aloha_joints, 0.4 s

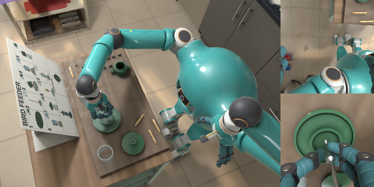R joints 120 45 -66 75 109 -101 -136, 537 -43 72, -18 14 -97, -95 -29 14, 1, tips 0 -10 145, 12 8 146, -12 8 147. L joints 38 135 42 103 -28 115 -37, 262 265 314, 0 0 -100, 0 -100 0, 126, tips 0 75 145, 12 -74 147, -12 -74 147. Torso joints 378. Base. Camera 597 357 1019, -23 -41 -88, -93 37 7
[0.663, 2.357, 0.728, 1.801, -0.491, 2.016, -0.641, 1.00, 0.000, 0.075, 0.145, 0.012, -0.074, 0.147, -0.012, -0.074, 0.147, 2.087, 0.779, -1.157, 1.304, 1.901, -1.758, -2.366, 0.01, 0.000, -0.010, 0.145, 0.012, 0.008, 0.146, -0.012, 0.008, 0.147, 0.378, 0.000, 0.000, 0.000]

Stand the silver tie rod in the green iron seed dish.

[0.662, 2.356, 0.728, 1.802, -0.492, 2.015, -0.641, 1.00, 0.000, 0.075, 0.145, 0.012, -0.074, 0.147, -0.012, -0.074, 0.147, 2.081, 0.777, -1.157, 1.315, 1.888, -1.745, -2.369, 0.00, 0.000, 0.005, 0.138, 0.012, -0.003, 0.142, -0.012, -0.002, 0.142, 0.378, 0.000, 0.000, 0.000]
